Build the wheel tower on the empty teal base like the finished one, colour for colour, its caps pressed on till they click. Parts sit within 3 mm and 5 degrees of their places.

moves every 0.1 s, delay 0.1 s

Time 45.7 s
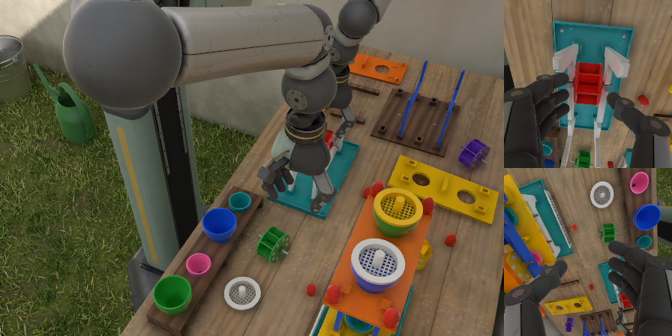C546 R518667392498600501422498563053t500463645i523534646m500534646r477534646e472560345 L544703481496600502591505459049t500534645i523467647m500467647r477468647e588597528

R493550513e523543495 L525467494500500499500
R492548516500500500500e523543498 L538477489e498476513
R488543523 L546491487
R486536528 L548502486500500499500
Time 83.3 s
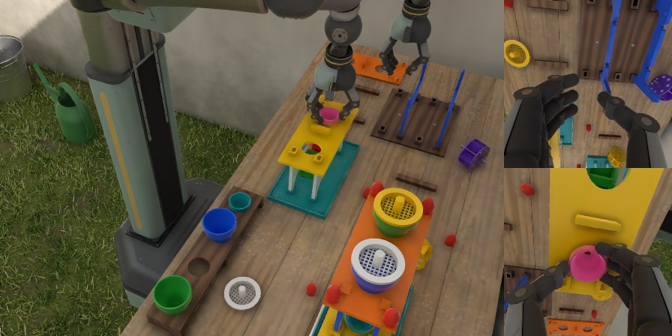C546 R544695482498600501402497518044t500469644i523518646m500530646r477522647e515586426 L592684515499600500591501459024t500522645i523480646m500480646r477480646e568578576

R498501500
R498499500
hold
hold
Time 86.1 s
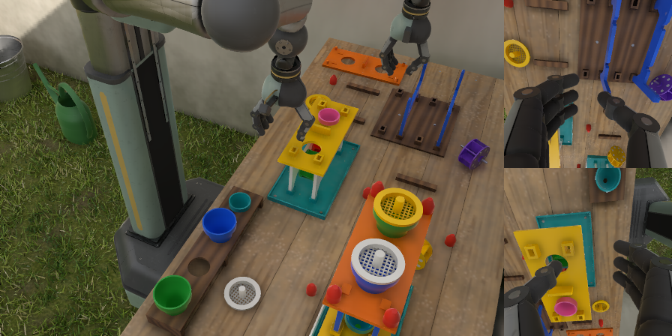C546 R513687456499600500411499545067t500457645i523541647m500541647r477541646e496580396 L592684515499600500591501459024t500522645i523480646m500480646r477480646e568578576

R459518468500509500500
R461522469499509500500e467515475
R465526472499509500500e468519478
R475530481499508500500e471532482 Le501501497
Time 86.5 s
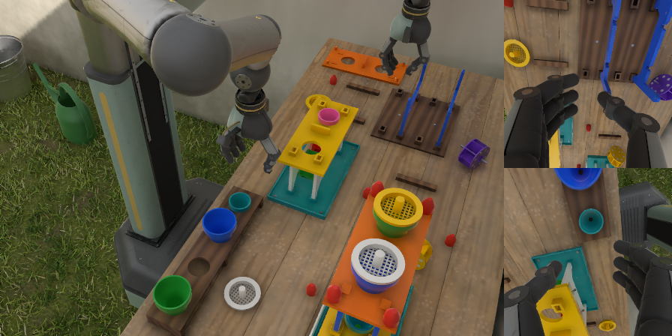C546 R496696442500600500418500557067t500457645i523541647m500541647r477541646e481586383 L592684515499600500591501459024t500522645i523480646m500480646r477480646e568579576

R484534488499507500500e480537490
R492532494500505500500
R498523498500503500500
R499512500
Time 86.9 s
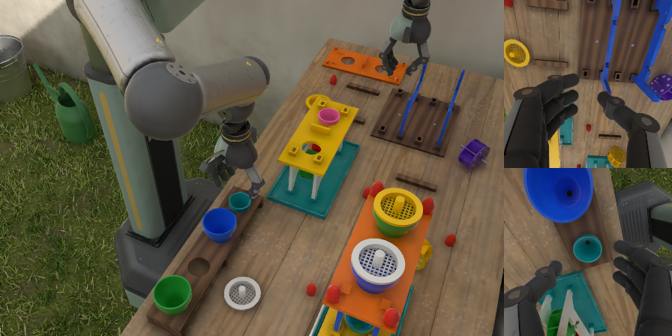C546 R490710437499600500423499564067t500457645i523541647m500541647r477541646e472600377 L592684515499600500591501459024t500522645i523480646m500480646r477480646e568579576

R499504501
hold
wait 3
R500500501
R500500502
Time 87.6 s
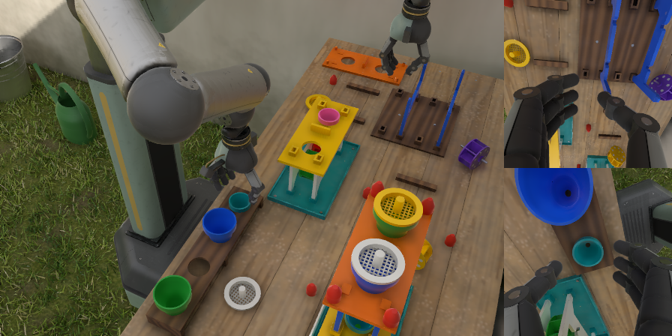C546 R490712438499600500424500565067t500457645i523541647m500541647r477541646e472602377 L592684515499600500591501459024t500522645i523480646m500480646r477480646e568579576

hold
hold
hold
R499506500
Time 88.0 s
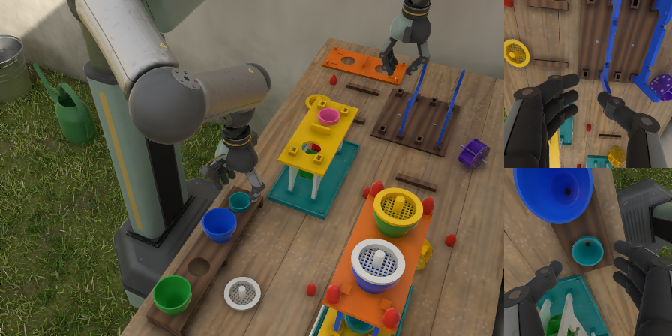C546 R490712438499600500424500565067t500457645i523541647m500541647r477541646e472602378 L592684515499600500591501459024t500522645i523480646m500480646r477480646e568579576

R499513500
R499517500
R499516500
R499514501
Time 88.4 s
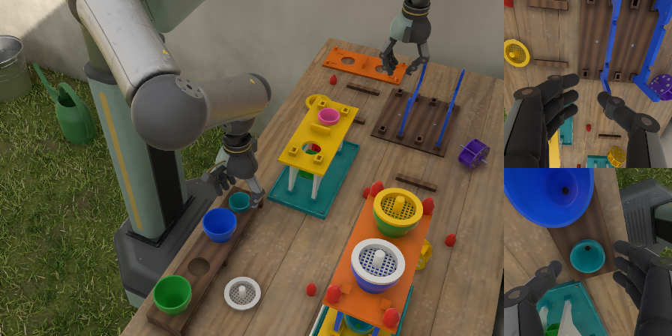C546 R490717438499600500424500565067t500457645i523541647m500541647r477541646e472606378 L592684515499600500591501459024t500522645i523480646m500480646r477480646e568579576

R499510501e497511500
R499505500
R499501500
hold
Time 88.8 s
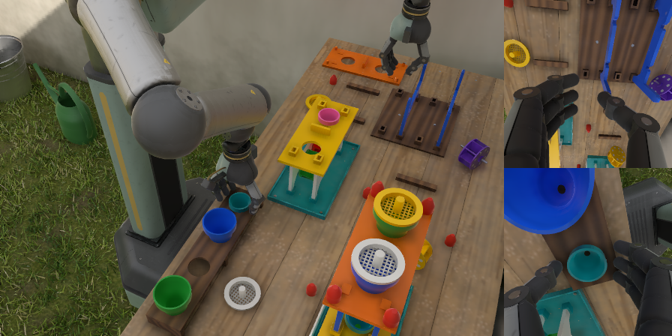C546 R490722438499600500424499565067t500457645i523541647m500541647r477541646e471610378 L592684515499600500591501459024t500522645i523480646m500480646r477480646e568579576

hold
Rt500502500i500498500m500498500r500498500
Rt500505500i500495500m500495500r500495500
Rm500495500
Rt500505500i500495500m500495500r500495500
Rt500505500i500495500m500495500r500495500
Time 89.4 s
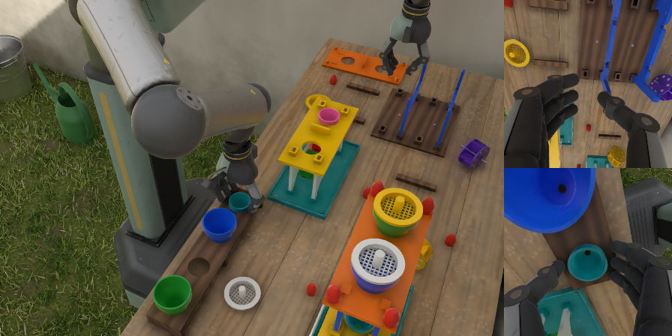C546 R490721438499600500424500565059t500460645i523537647m500537647r477537646e471610378 L592684515499600500591501459024t500522645i523480646m500480646r477480646e568579576

Rt500505500i500495500m500495500r500495500
Rt500505500i500495500m500495500r500495500
Rt500505500i500495500m500495500r500495500
Rt500505500i500495500m500495500r500495500
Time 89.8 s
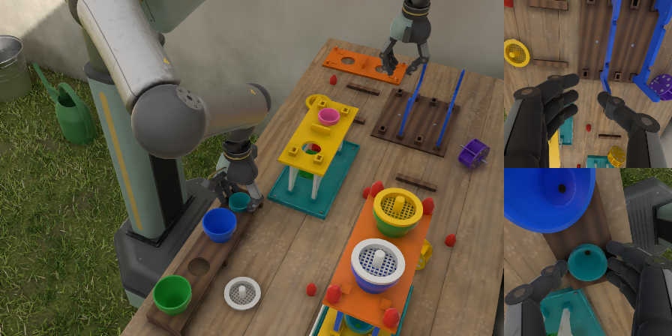C546 R490721438499600500424500565049t500465645i523531647m500532647r477531646e472610378 L592684515499600500591501459024t500522645i523480646m500480646r477480646e568579576

Rt500499500i500495500m500500499r500495500
Rt500499500i500495500r500495500
R499500500i500495500r500495500
Ri500495500r500495500
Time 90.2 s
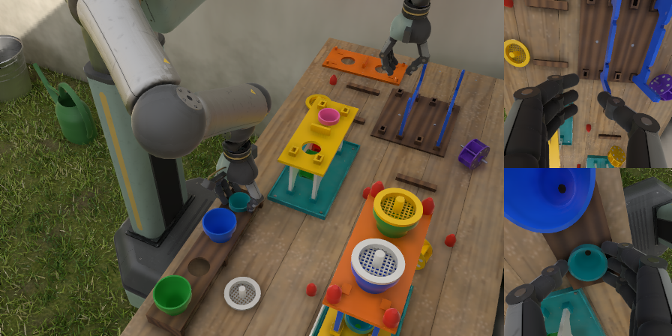C546 R490721438499600500424500565049t500465645i523526647m500532646r477526646e471610378 L592684515499600500591501459024t500522645i523480646m500480646r477480646e568579576

Ri500495500m500501501r500495500
Ri500495500r500495500
Ri500499500r500499500
Rt500514497i500495498m500493499r500495498
Rt500527492i500488496m500486497r500489496
R499498500t500535486i500483493m500482495r500483493
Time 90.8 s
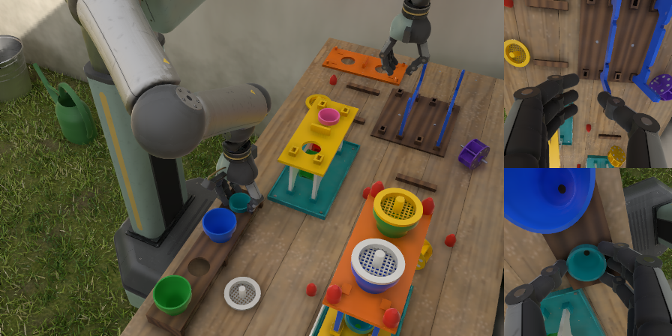C546 R490722438499600500424499565049t500466645i523521647m500532647r477522647e471610378 L592684515499600500591501459024t500522645i523480646m500480646r477480646e568579576

R499490501r500482494
R500480501t500533487i500482493m500481495r500480493
R500469501i500482494
R502461502
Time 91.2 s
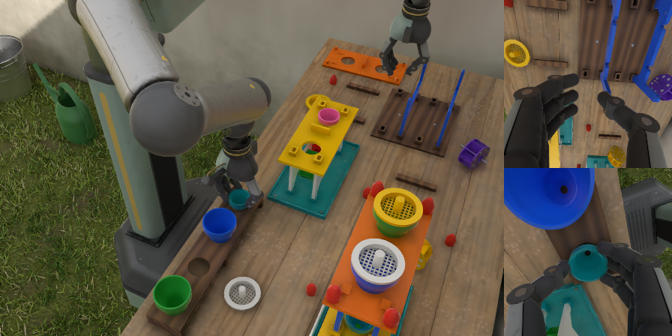C546 R490717438499600500424500565044t500469644i523520646m500531646r477522646e471607378 L592684515499600500591501459024t500522645i523480646m500480646r477480646e568579576

R508455505e508469500
R514453507e514466504
R523454511e519467510
R529459515e523471514
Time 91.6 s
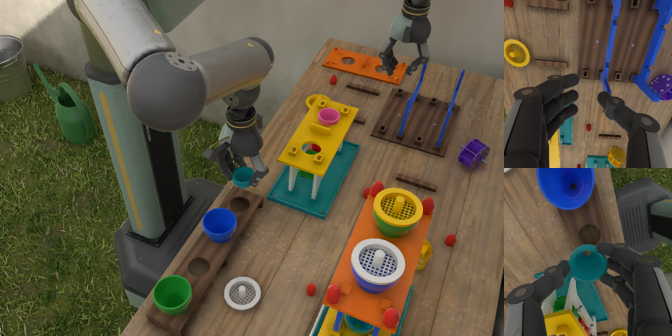C546 R494699440500600500424500565044t500469644i523520646m500531646r477522646e474595378 L592684515499600500591501459024t500522645i523480646m500480646r477480646e568579576

R535465517e526474518
R539470519e529470523
R542473520e529468527
R542476520e526477526
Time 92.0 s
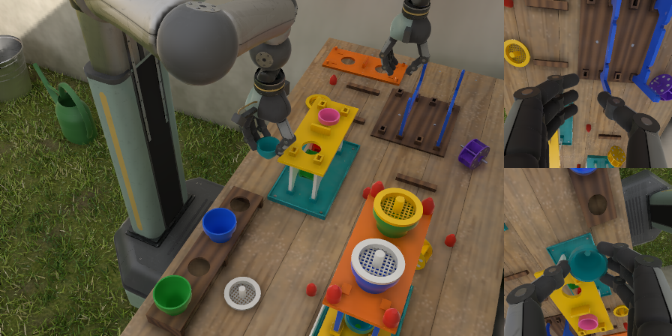C546 R509683447499600499424500565044t500469644i523520646m500531646r477522646e485582386 L592684515499600500591501459024t500522645i523480646m500480646r477480646e568579576

R543487520e526490526
R539502518
R529517513
R514529506
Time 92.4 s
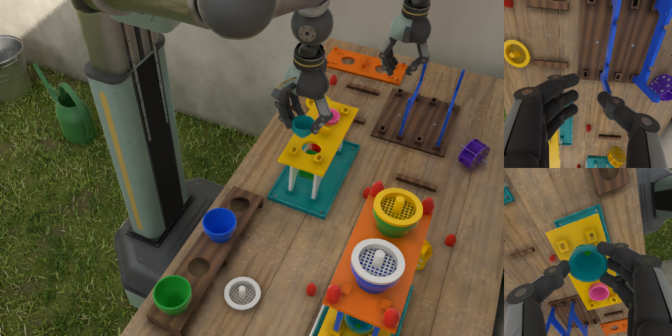C546 R528678455499600499424500565044t500469644i523520646m500531646r477522646e496576398 L592685515499600500591501459024t500522645i523480646m500480646r477480646e568579576

R505530502
R500525500
R498513500
hold
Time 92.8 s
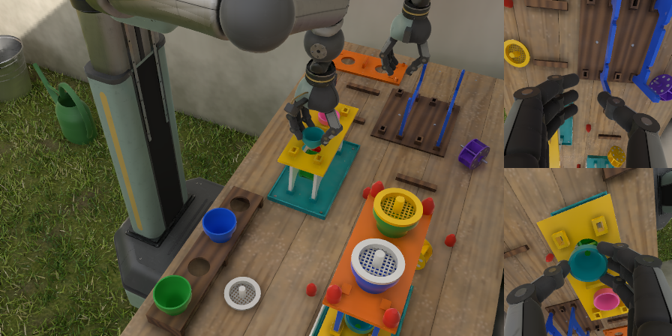C546 R532690457499600499424500565044t500469644i523520646m500531646r477522646e501584402 L592684515499600500591501459024t500522645i523480646m500480646r477480646e568579576

hold
R499499499
hold
R499500499
R499502499501500500500
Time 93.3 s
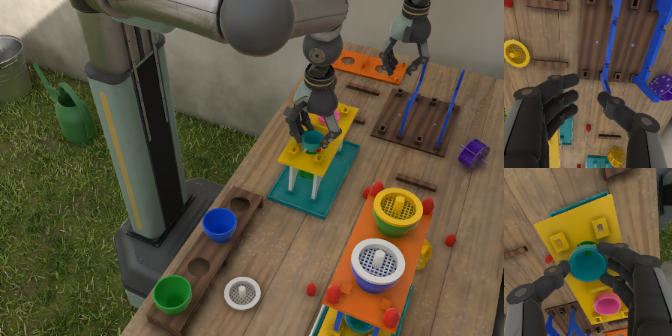C546 R532691457499600499424500565044t500469644i523520646m500531646r477522646e501585401 L592684515499600500591501459024t500522645i523480646m500480646r477480646e568579576

R499504498502500501500
R499504499
R498504500
R498504500
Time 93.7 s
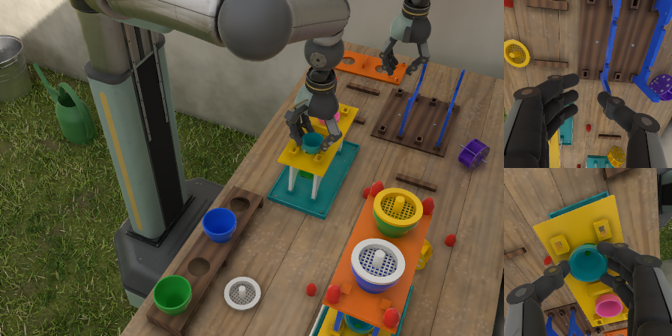C546 R532692457498600501424498565044t500469644i523520646m500531646r477522646e500586401 L592684515499600500591501459024t500522645i523480646m500480646r477480646e568579576

R499504500
R499504500
R499504500
R499505499
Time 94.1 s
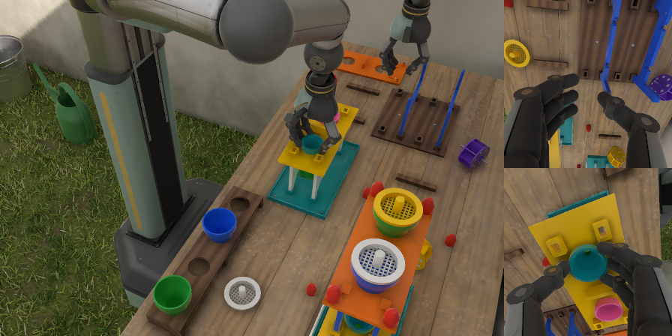C546 R532694457498600501424498565044t500469644i523520646m500531646r477522646e501588401 L592684515499600500591501459024t500522645i523480646m500480646r477480646e568579576

hold
R498501499
R498500500
hold
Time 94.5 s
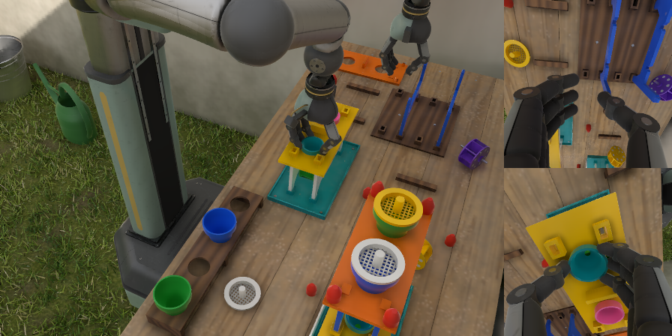C546 R532695457498600501424498565044t500469644i523520646m500531646r477522646e501588401 L592684515499600500591501459024t500522645i523480646m500480646r477480646e568579576

R499499499
hold
hold
Rt500532489
R498500499t500518495i500490497m500489498r500488497 L502500501
